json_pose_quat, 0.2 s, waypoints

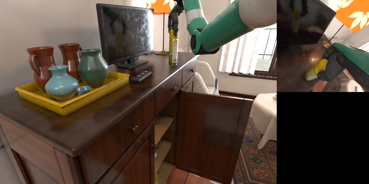R 541 -623 1256, 0 -1 -100, 59 -81 1, 48, tips 22 22 153, 29 91 154, 5 91 154. Camera 179 407 1312, 49 -78 -39, -86 -51 -4
{"arm": {"position": [0.541, -0.623, 1.256], "rotation": [0.003, 0.950, 0.311, 0.000], "gripper": 0.048, "thumb": [0.022, 0.022, 0.153], "index": [0.029, 0.091, 0.154], "middle": [0.005, 0.091, 0.154]}}

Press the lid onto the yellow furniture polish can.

{"arm": {"position": [0.541, -0.624, 1.249], "gripper": 0.033, "thumb": [0.024, 0.048, 0.147], "index": [0.030, 0.075, 0.151], "middle": [0.006, 0.081, 0.152]}}
